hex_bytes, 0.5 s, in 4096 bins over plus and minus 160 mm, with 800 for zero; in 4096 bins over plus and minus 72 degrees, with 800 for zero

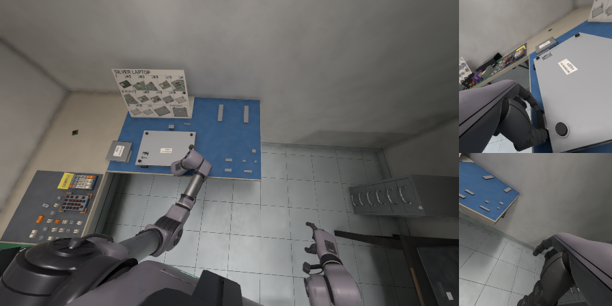R 336 732 -95, 0 100 0, 32 0 95, 56, tips 15 -2 124, 25 95 126, 5 44 74, -11 40 66, -27 38 60. L -278 871 242, -1 100 6, 98 0 18, 19, tips 15 -22 124, 22 -69 125, 5 -45 62, -12 -43 55, -28 -40 51. Base. Head 19 69. Camera 1710, 0 93 36, 100 0 0

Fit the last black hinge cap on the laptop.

8008008008008008006A4800800800800800800800800800800800800800800800800802864800800800F45800800800800800800800800800800800800800800800800800800800800
